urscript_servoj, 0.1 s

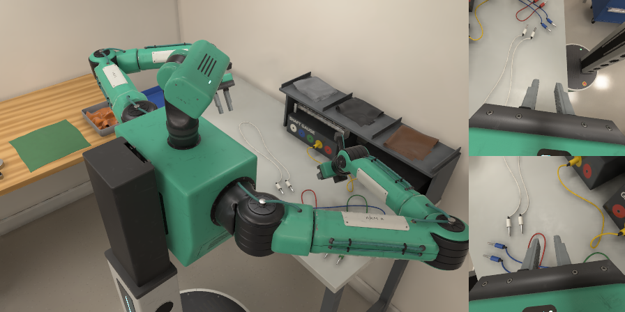R joints 87 47 -99 116 83 -45 0, 546 -80 954, 20 55 -81, 94 -35 -1, 26. L joints 100 82 -95 118 127 -78 -65, 435 318 1070, -11 -58 -81, -99 17 1, 29. Torso joints 642. Base. Camera -351 -667 1891, 49 59 -64, 76 -64 0
servoj([1.5124, 0.8272, -1.7193, 2.0280, 1.4552, -0.7854, 0.0026]) # right
rq_move(196) # right
servoj([1.7433, 1.4265, -1.6544, 2.0654, 2.2085, -1.3616, -1.1416]) # left
rq_move(188) # left
set_torso([0.642])
set_base([0.000, 0.000, 0.0000])

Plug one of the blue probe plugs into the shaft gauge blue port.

servoj([1.4933, 0.8182, -1.7023, 2.0052, 1.5970, -0.8036, -0.2337]) # right
